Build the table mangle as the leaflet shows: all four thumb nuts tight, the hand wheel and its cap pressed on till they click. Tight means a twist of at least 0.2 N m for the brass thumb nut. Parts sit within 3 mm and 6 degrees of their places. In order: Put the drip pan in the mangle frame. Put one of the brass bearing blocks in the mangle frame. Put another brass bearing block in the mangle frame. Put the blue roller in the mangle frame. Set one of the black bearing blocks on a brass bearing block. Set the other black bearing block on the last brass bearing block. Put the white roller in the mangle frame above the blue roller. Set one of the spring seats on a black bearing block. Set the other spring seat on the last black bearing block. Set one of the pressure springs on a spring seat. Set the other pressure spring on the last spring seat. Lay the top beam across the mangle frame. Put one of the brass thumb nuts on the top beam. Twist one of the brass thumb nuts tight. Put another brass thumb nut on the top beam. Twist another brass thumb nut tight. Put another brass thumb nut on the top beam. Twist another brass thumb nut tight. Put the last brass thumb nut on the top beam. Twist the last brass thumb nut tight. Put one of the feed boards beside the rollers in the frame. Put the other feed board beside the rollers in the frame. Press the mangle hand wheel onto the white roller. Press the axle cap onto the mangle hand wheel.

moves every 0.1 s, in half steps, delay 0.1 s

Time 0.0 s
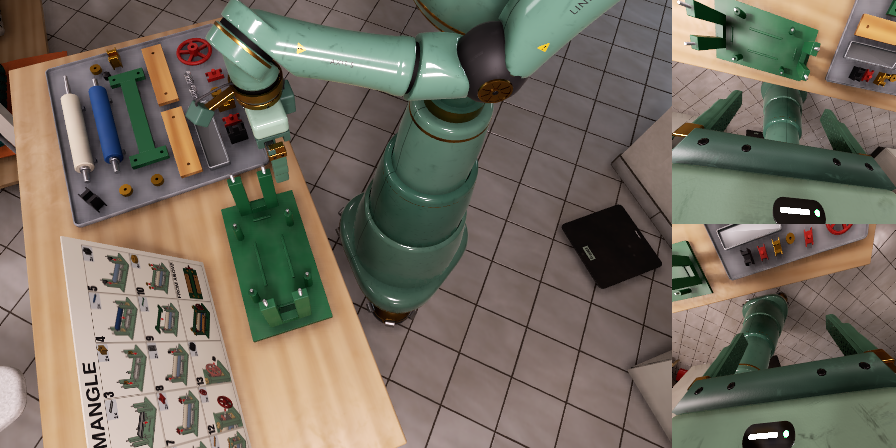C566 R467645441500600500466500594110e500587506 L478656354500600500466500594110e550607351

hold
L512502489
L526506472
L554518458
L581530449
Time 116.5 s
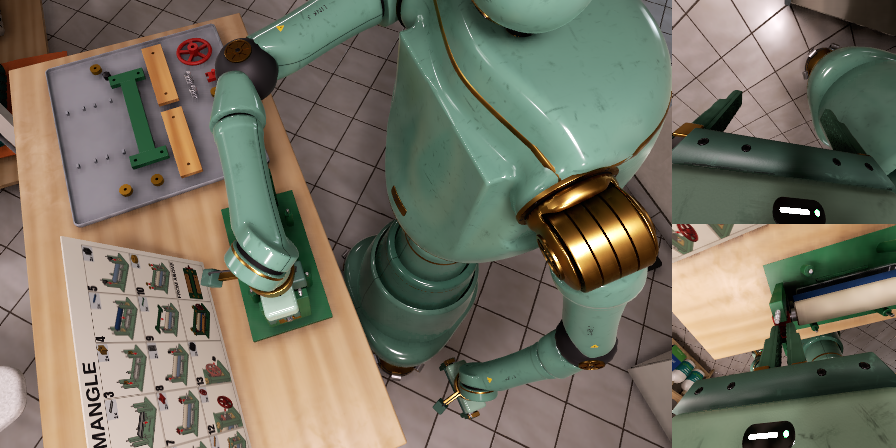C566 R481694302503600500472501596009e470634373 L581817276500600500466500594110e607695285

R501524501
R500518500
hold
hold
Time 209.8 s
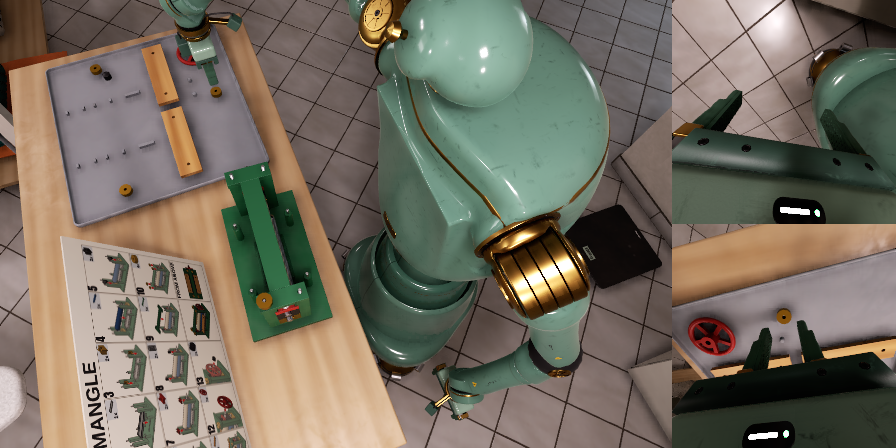C566 R431711442500600500537500407037e492654481 L581841276500600500466500594110e605718285

R499542499
R500550500
R501548499
R500540500
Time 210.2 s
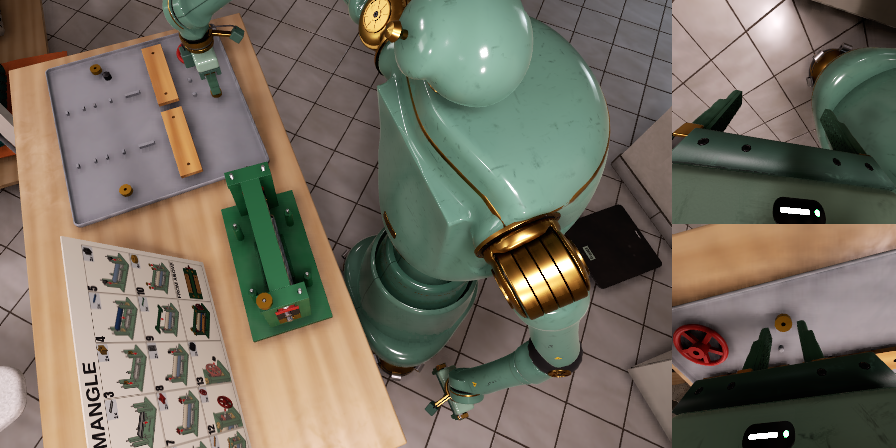C566 R430720441500600500537500407037e491656480 L581841276500600500466500594110e605718285

R501530501
R500520500
R501510499
hold
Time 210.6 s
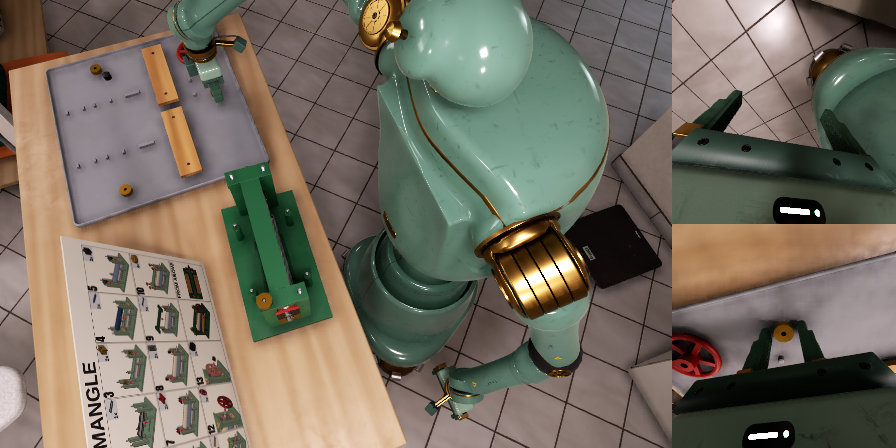C566 R430726442499600500537500407037e491658480 L581841276500600500466500594110e605718285

hold
hold
R500500500500500500463
hold
hold
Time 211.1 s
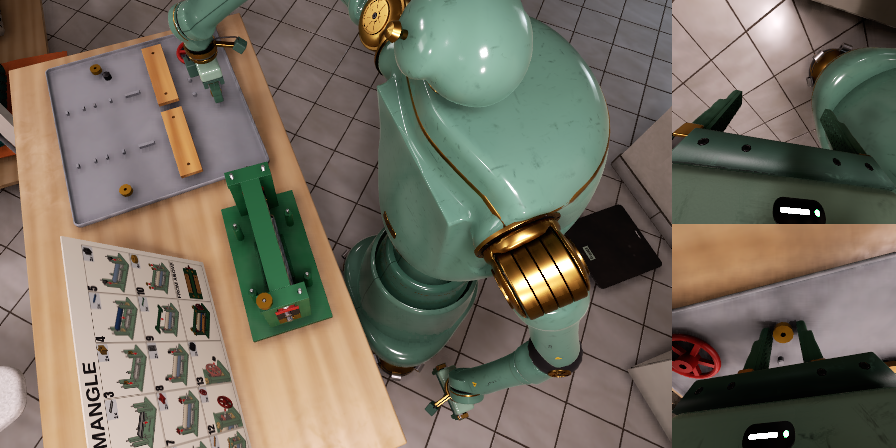C566 R430727442499600500537500407026e491658480 L581841276500600500466500594110e605718285

hold
R500494500
R500484500
R500470500
R503456500
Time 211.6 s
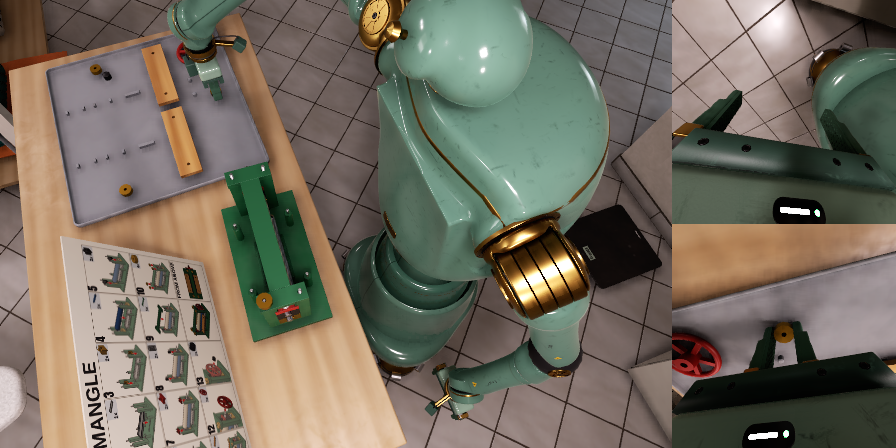C566 R430725442499600500537500407025e491658480 L581841276500600500466500594110e605718285

R501444501
R500436500
R500446500
R500472500
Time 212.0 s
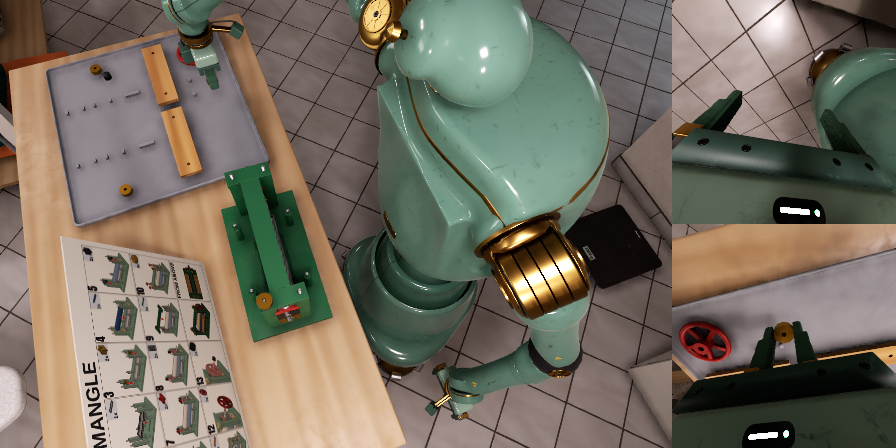C566 R430714442499600500537500407025e492655481 L581841276500600500466500594110e605718285

R500492500
hold
hold
hold
R506482486
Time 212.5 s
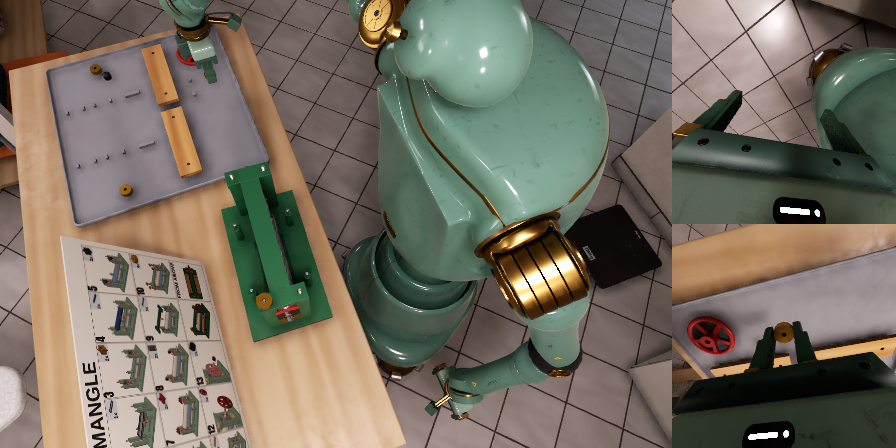C566 R430711442499600500537500407025e492654481 L581841276500600500466500594110e605718285

R514464468500496500500
R527448439500482500500
R539444413500466500500
R547444398500456500500
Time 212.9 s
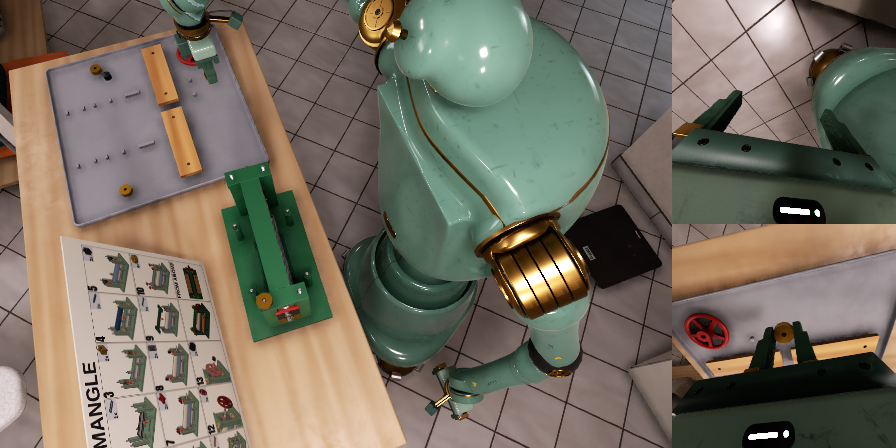C566 R433705435499600500542500409025e490654480 L581841276500600500466500594110e605718285

R550448390500450497500
R551450385500446497500
R551452383500442500500
R553454381500440500500e426484424
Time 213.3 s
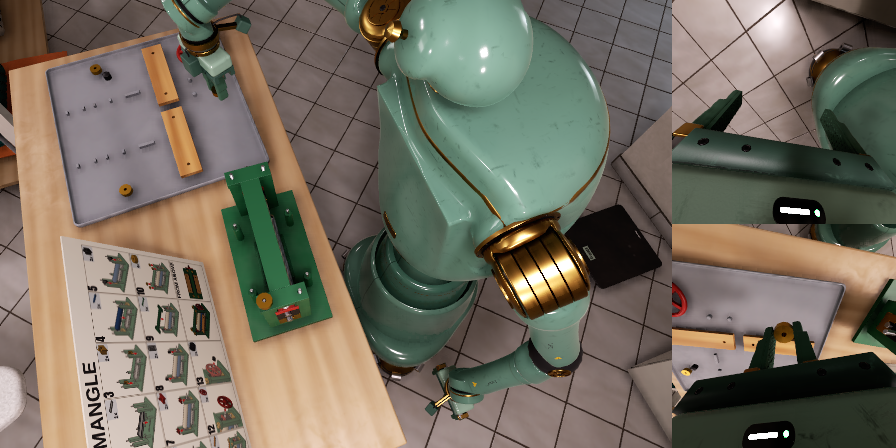C566 R443694413499600500570500429025e480658472 L581841276500600500466500594110e605718285

R554456380500438497500e427460420
R553458381499438499500e433448412
R554460383499436499500e439450404
R556464381499436499500e445456390
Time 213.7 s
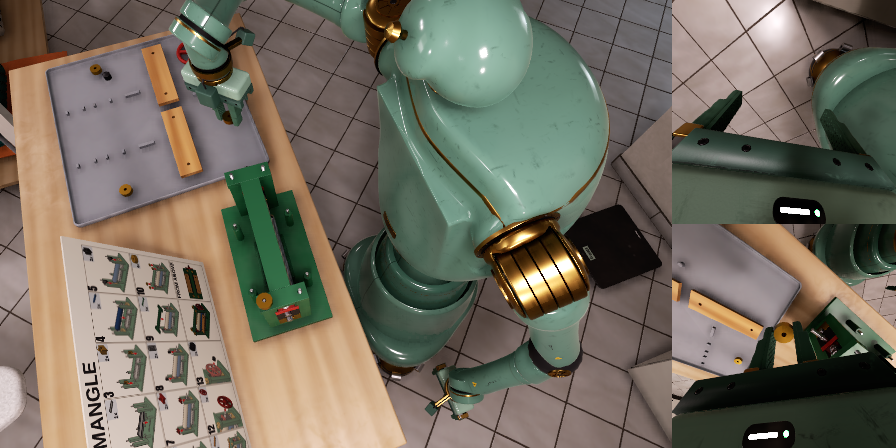C566 R452686391499600500592501460025e464652456 L581841276500600500466500594110e605718285

R554466380499436499500e454458381
R554466377499436499500
R554468377499436499500e475464366
R556472376497436500500e488470362
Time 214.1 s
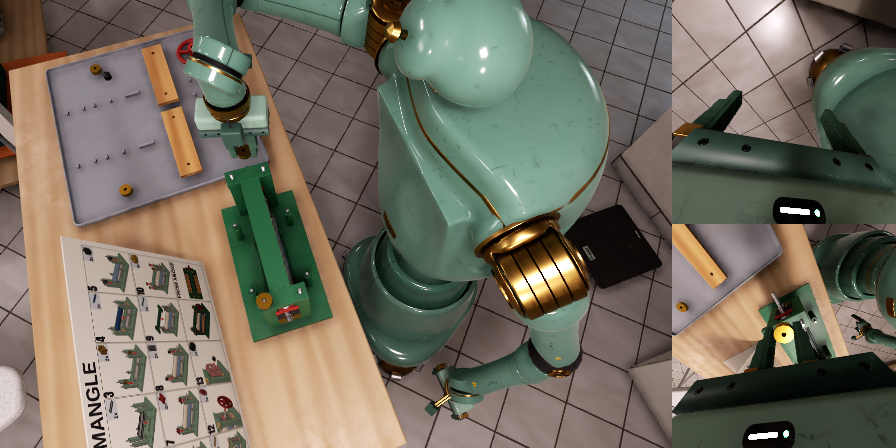C566 R463678363499600501599500511025e454643431 L581841276500600500466500594110e605718285

R554476377497438500500e500486360
R554480377497438500500
R556484376499440499500
R557490374497444500500
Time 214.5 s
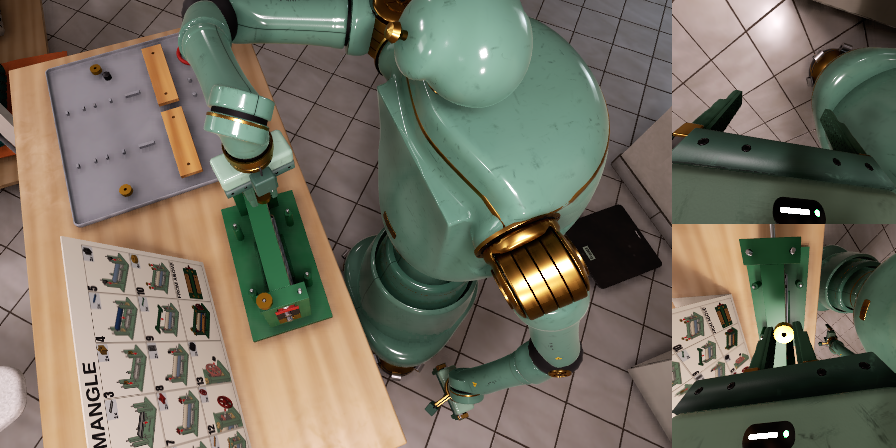C566 R474673337499600500585500553025e453639403 L581841276500600500466500594110e605718285

R557500377497448500500
R550514390497454500500
R542528408497464500500
R529538440497480500500
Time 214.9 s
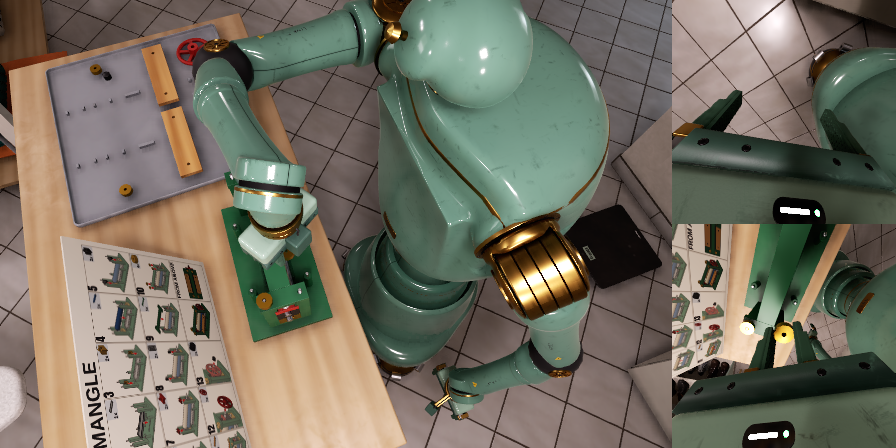C566 R485672312499600501559500581025e461641376 L581841276500600500466500594110e605718285

R515540469
R505526487
R502510496
hold
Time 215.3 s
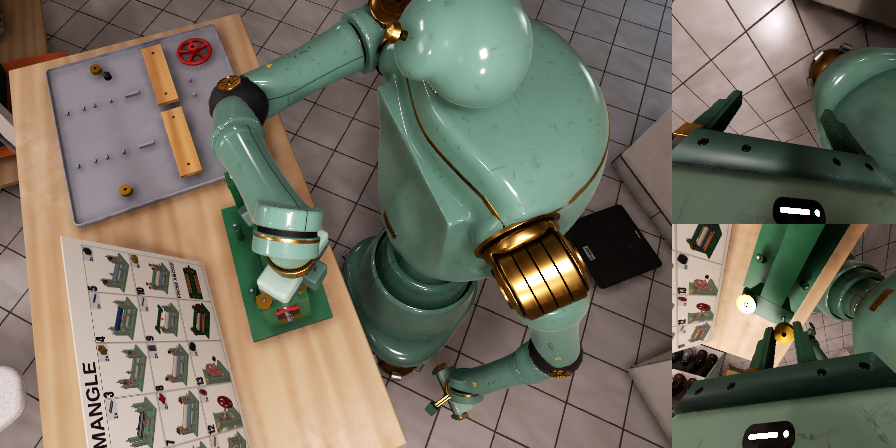C566 R488679304499600500552501585025e465649368 L581841276500600500466500594110e605718285

hold
R500512503501498499500
R498522504
R500522503
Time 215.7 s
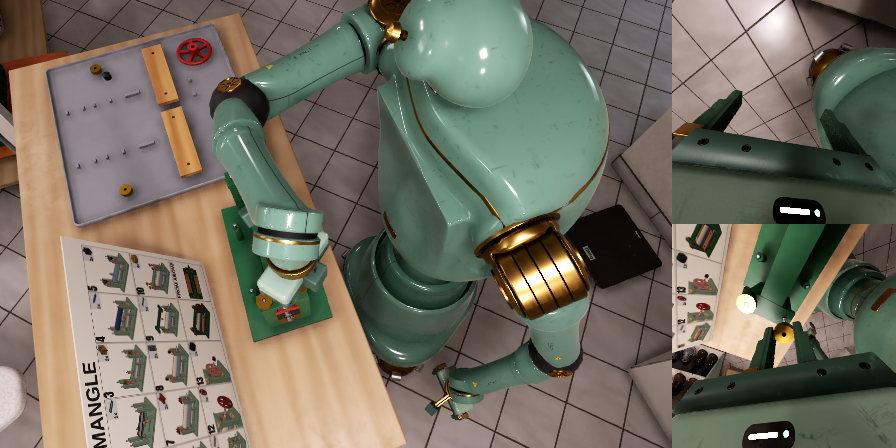C566 R488680304500600500552500586025e465650368 L581841276500600500466500594110e605718285

R501516501
R501510501
R500508500
R500508500
